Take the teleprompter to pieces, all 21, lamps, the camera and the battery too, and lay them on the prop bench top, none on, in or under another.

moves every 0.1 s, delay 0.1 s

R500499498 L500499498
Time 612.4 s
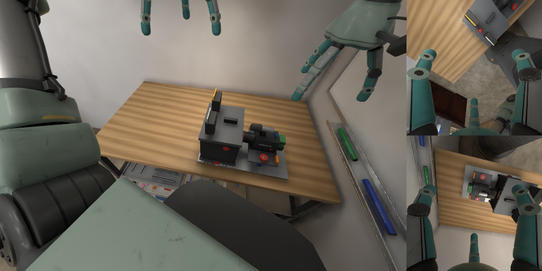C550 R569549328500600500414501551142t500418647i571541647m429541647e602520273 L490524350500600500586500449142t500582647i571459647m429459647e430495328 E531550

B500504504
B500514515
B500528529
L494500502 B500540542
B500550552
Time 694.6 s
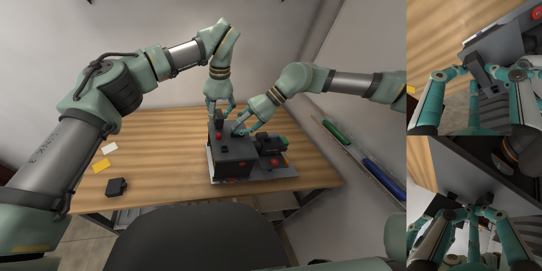C546 R529591345436577494510501401000t500496646i502505645m493503646e617536302 L512585356500600500599500511032t500531647i518490647m482489647e454537317 E494546

Li495503500m505504499
Lm505503499
Li496502500m504503500
Li495503500m504503500
Lm504503500
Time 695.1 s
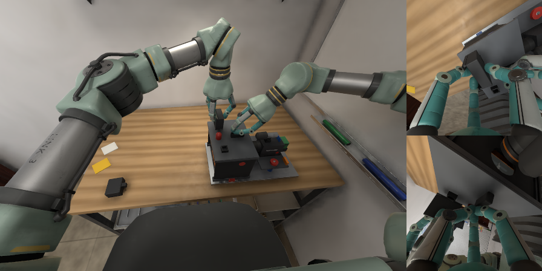C546 R529591345436577494510501401000t500496646i502505645m493503646e617536302 L512585356500600500599500511022t500531647i511493647m489493647e454537317 E494546

Li495503500m505504500
Li495503499
Lt500496499i496503498m503503498
Lt500489496i489507492m511507492
Lt500483494i483511487m517511487
Lt500481493i481512486m519512486
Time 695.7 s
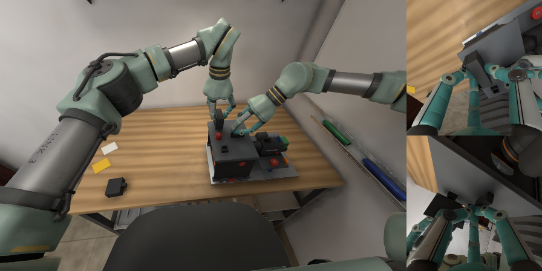C546 R529591345436577494510501401000t500496646i502505645m493503646e617536302 L512585356500600500599500511013t500530647i506496646m494496646e454537317 E494546

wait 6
L499498499t500482493
L498496499
L498495499
L498493499
L498492500
L498491500
L498493499i483511487
L499494499
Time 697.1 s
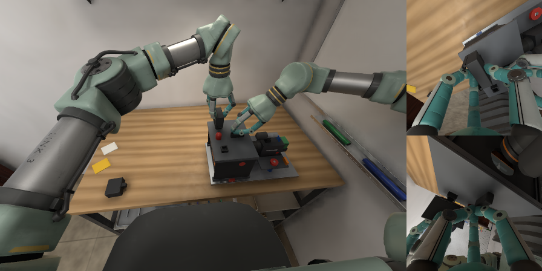C546 R529591345436577494510501401000t500496646i502505645m493503646e617536301 L511583356501600500599499511012t500529647i505496646m494496646e454536317 E494546

L499493499m517511487
L499491499
L499491499
L499491498
L499492498t500482492
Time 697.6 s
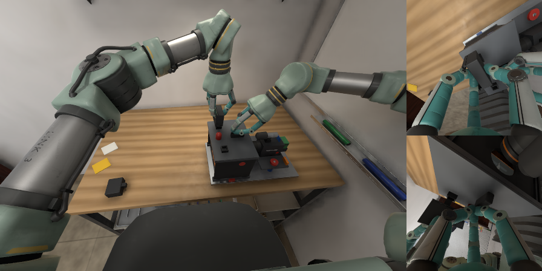C546 R529591345436577494510501401000t500496646i502505645m493503646e617536302 L511580357500600500599500511012t500529647i505496646m495496646e454534317 E494546

L499492498
L499493498
hold
L499496499
hold
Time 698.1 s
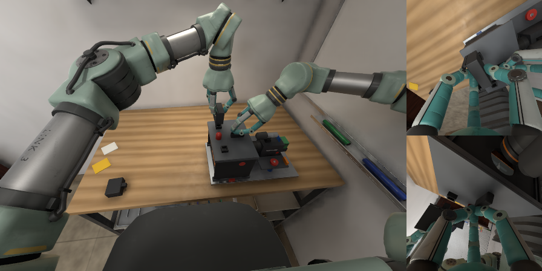C546 R529591345436577494510501401000t500496646i502505645m493503646e617536302 L511578356500600500599500511012t500529646i505496646m495496646e455532316 E494546

L499498499m517511488
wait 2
L495497498
L490494496500499499500
L480489494500498497500
L470486491501498494500
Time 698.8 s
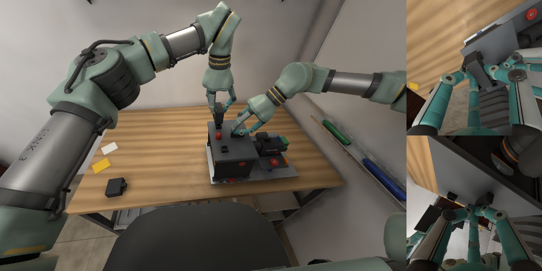C546 R529591345436577494510501401000t500496646i502505644m493503646e617536302 L510577356500600500599500511012t500529646i505496646m494496646e454531316 E494546

L459485487501497492500
L449488482501497490500e430513499
L442494478501497489500i484512488
L438500475502497488500
L437506473502497488500
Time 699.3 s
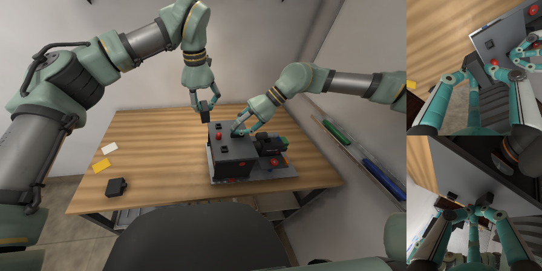C546 R529592345436577494510501401000t500496646i502505645m493503646e617536302 L496573351511599502598489514012t500528646i505496646m494496646e431534316 E494546

L437508472502497488500
L437508472502497488500
L436509472502497488500e428536465
L436510471502497488500
L436511469501497488500
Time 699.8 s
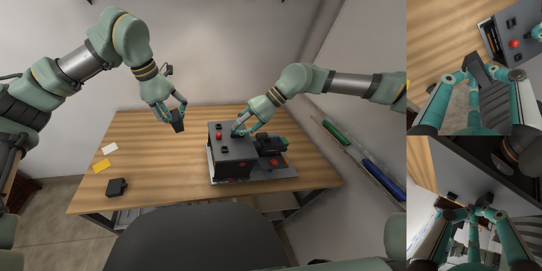C546 R529592345436577494510501401000t500496646i502505645m493503646e617537302 L472576341527596506595473517012t500529646i505496646m495496646e400547307 E494546

R499507498 L437511469502497488500t500482492m516511488
L437511470502497488500
L438512473502498488500
L438514475502498488500
L440519477502498488500
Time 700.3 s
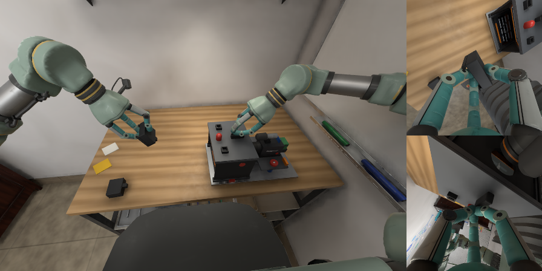C546 R529593345436577494510501401000t500496646i502505644m493503646e618537302 L448582330542590510588457520012t500528646i505496646m494496646e375560286 E494546

L442523479502498488500e463521429
L444528479503498488500
L445531479503499487500
L447534479503499487500
L448536479503499487500
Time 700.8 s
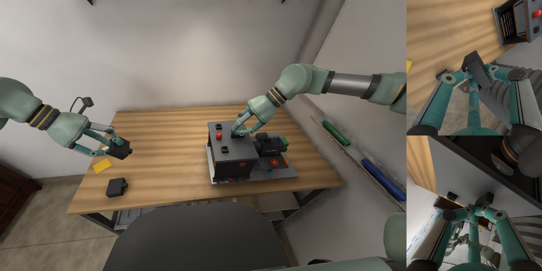C546 R530592346437577494510501400000t500496646i502505644m493503646e618537302 L427590323556582514579442520012t500528646i505496646m494496646e361567258 E494546

L448537479504499488500
L447537479504498488500
L446536481504498488500
L447535483503498488500
L449536484503499489500
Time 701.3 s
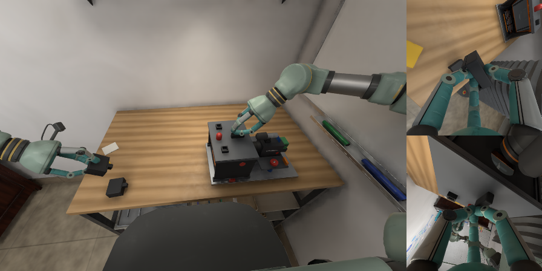C546 R530592346437577494510501400000t500496646i502505644m493503646e618537302 L407604315569570519567428518012t500528646i505496646m495496646e356562235 E494546

L454537484503499490500t500481492
L462537485503499492500
L472536488502500494500
L481533493501500496500
L489530497
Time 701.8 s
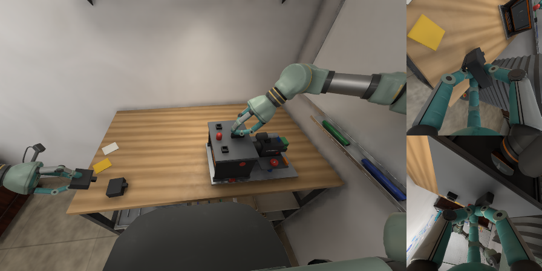C546 R530592346437577494510501400000t500496646i502505644m493503646e618537302 L390618310578559522557419516012t500528646i505496646m495496646e355562230 E494546

L494526499
L498522499
L499518499
L500513499
L500509499
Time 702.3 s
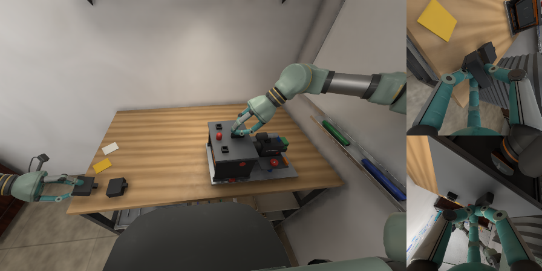C546 R530592346437577494510501400000t500496646i502505644m493503646e618537302 L387629309579557522555418516012t500528646i505496646m495496646e356569233 E494546

L501505499
hold
L501501500
L501500500501500500500
hold
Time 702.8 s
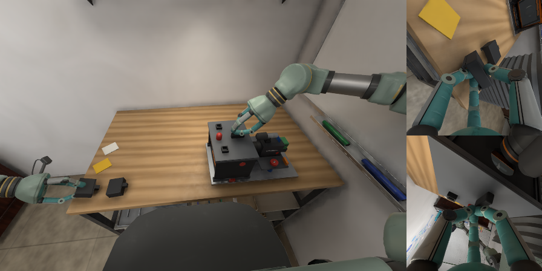C546 R530592346437577494510501400000t500496646i502505644m493503646e618537302 L387632309579558522555418516012t500528646i505496646m495496646e357570233 E494546

hold
hold
Li485512488
hold
L501498499
L502498500m516511489
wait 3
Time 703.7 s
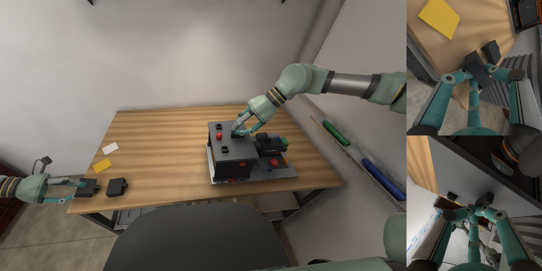C546 R530592346437577494510501400000t500496646i502505644m493503646e618537302 L387632309579557523555418516012t500528646i505496646m495496646e357570233 E494546

hold
L501499499t500490497i492506495m508506495
Lt500500499i499500500m501500500
Lt500501500i501499500m499499500
Lt500502500i502499500m498499500
Lt500503500i503499499m497499499
Lt500508500i510495500m490495500
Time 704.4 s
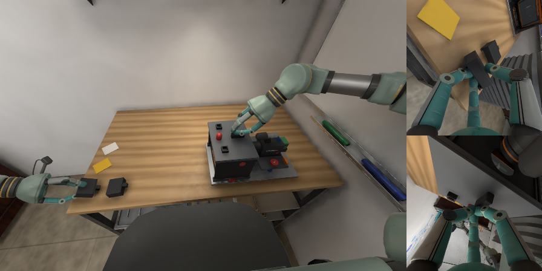C546 R530592346437577494510501400000t500496646i502505644m493503646e618537302 L387632309579557523555418515017t500531646i507494647m492494647e357570233 E494546

Lt500516500i525487500m476488500
Lt500522500i529484500m471485500
Lt500518500i526486500m473486500
Lt500508500i515492500m485492500
Lt500499500
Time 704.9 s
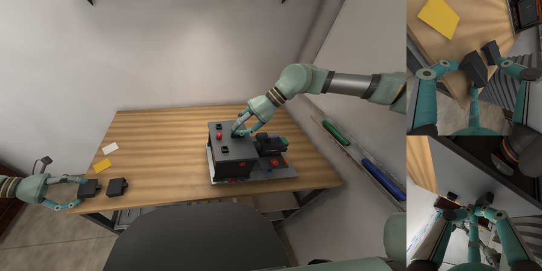C546 R530592346437577494510501400000t500496646i502505644m493503646e618537302 L387632309579557523555418516079t500555647i538477647m462478647e357570233 E494546

Lt500496500
Lt500494500
Lt500495500
hold
hold
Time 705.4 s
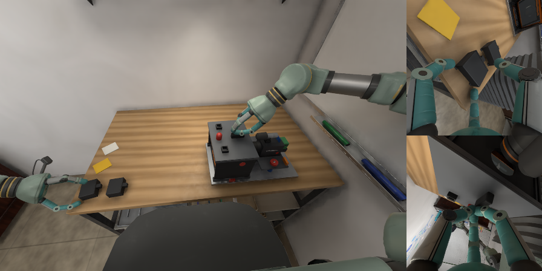C546 R530592346437577494510501400000t500496646i502505644m493503646e618537302 L387632309579557523555418516080t500549647i542476647m459476647e357570233 E494546

hold
L501498499
L501497499
hold
L501497500
L501497500
hold
L501497499
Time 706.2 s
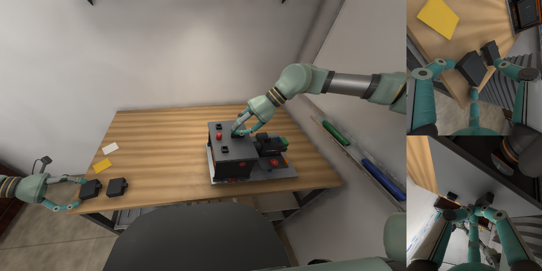C546 R530592346437577494510501400000t500496646i502505644m493503646e618537302 L387631309579557523555418516080t500548647i542476647m459476647e357570233 E494546

hold
hold
hold
L499497500
L498496499
L494492498
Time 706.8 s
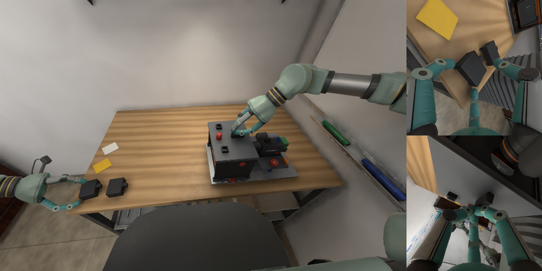C546 R530592346437577494510501400000t500496646i502505644m493503646e618537302 L387631309579557523555418516080t500548647i542476647m459476647e356569233 E494546

L490487496
L488481496
L487475496499500501500
L490468499499499503500
L493461501498498506500
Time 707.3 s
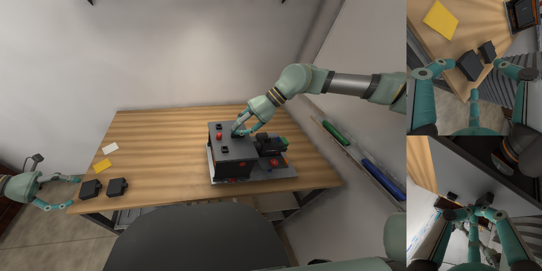C546 R530592346437577494510501400000t500496646i502505644m493503646e618537302 L384626308579557522555418516080t500548647i542476647m459476647e356566232 E494546

L497457502498498507500
L501458502498498508500
L503465501498498507500
L503474501498498505500
L502485500499499503500
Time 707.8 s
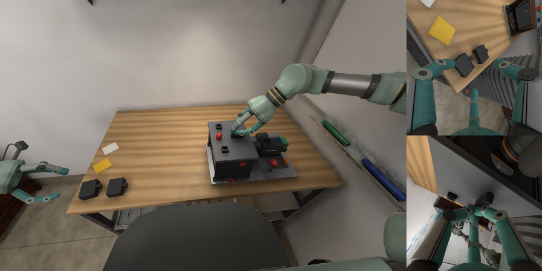C546 R530592346437577494510501400000t500496646i502505644m493503646e618537302 L382611308573565523562424519080t500548647i542476647m459476647e355557229 E494546

hold
hold
L501498500
hold
hold
L506498500499499501500t500496500i497502500m504502500
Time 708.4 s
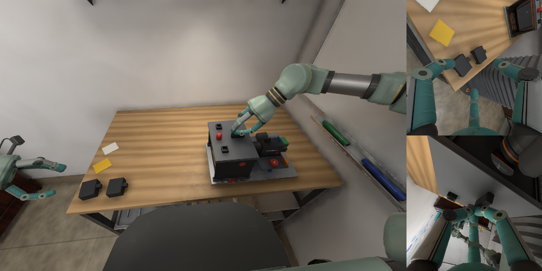C546 R530592346437577494510501400000t500496646i502505644m493503646e618537302 L382608309571567523564426520080t500548647i542476647m459476647e355556228 E494546

L512496502498498501500t500488500i490506500m510506500
L523492505496496503500t500488500i490506500m510506500
L534489509495495504500t500488500i490506500m511506500
L546485513493493505500t500489500i490506500m510505500
L554483515492491506500t500495499i494504499m506503499
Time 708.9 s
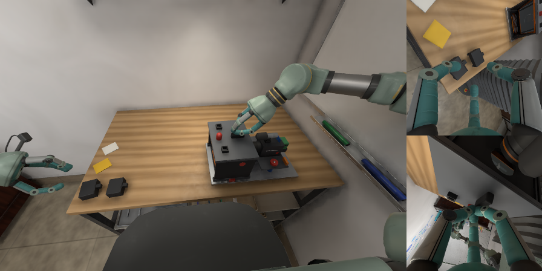C546 R530592346437577494510501400000t500496646i502505644m493503646e618537302 L389606311568570523565428526053t500534647i531482647m470483647e355555228 E494546

L560480517491490507500t500497500i498502500m502502500
L563479517491490507500t500497499i496502499m504503499
L565480518490489507500t500490497i489506496m511507496
L565480518490489508500t500498499i497502499m503501499
L564480519490489508500t500502501i502499501m498498501
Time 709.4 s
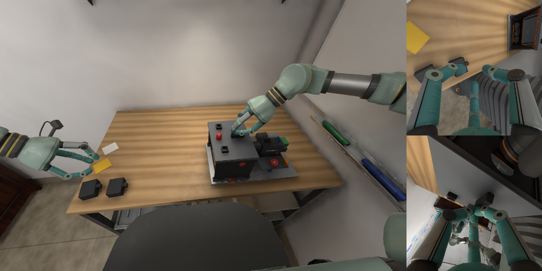C546 R530592346437577494510501400000t500496646i502505644m493503646e618537302 L412599317558578521567439543030t500524645i520488644m480489645e356563237 E494546

L563479519490489508500
L562479518490489507500
L562479517490489507500
L562478517490489507500
L562477518490489508500
